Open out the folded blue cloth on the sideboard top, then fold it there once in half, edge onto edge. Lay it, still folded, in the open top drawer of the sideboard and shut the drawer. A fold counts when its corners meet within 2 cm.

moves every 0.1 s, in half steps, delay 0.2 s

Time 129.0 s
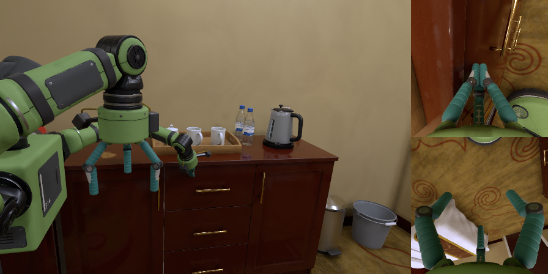C515 R468556361500600500478500598102e429530312 L492624536516582555571529435002e417565526

L507484473
L512468449
L516452429
L518438421500500500531
L517426423
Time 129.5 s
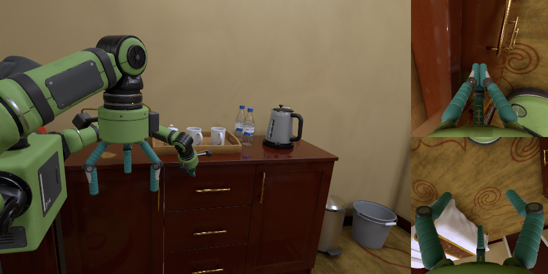C515 R468556361500600500478500598102e429530312 L493621531517582555570529435002e419564525

L516416429500500500540e528454459
L514408434500500500540
L514406441500500500540
L511412446500500500533
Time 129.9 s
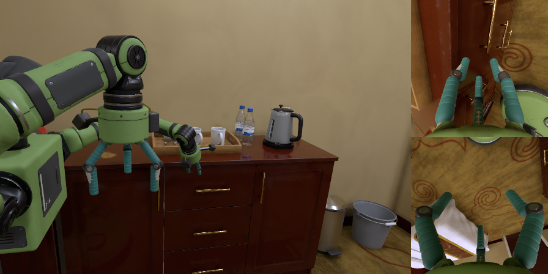C515 R468556361500600500478500598102e429530312 L496610519517582555570529435050e424559520

L509428458500500500521
L507444466
L505462478
hold
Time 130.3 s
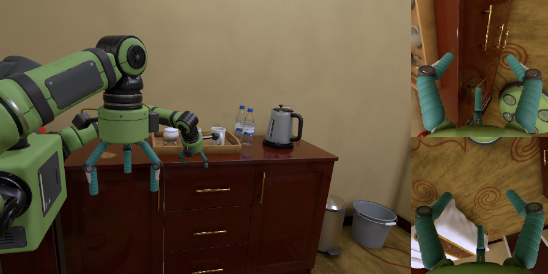C515 R468556361500600500478500598102e429530312 L498596510517582555570529435102e427552513

hold
hold
hold
hold
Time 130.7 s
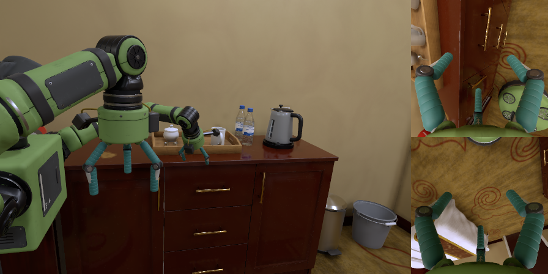C515 R468556361500600500478500598102e429530312 L498592508517582555570529435102e428549511

hold
hold
hold
hold
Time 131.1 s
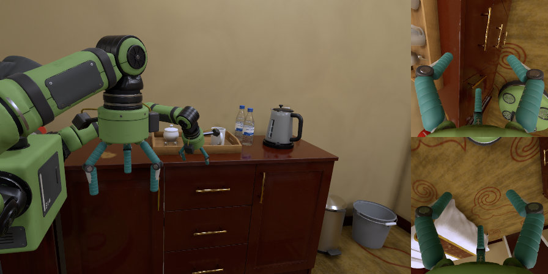C515 R468556361500600500478500598102e429530312 L498592508517582555570529435102e428549511

hold
hold
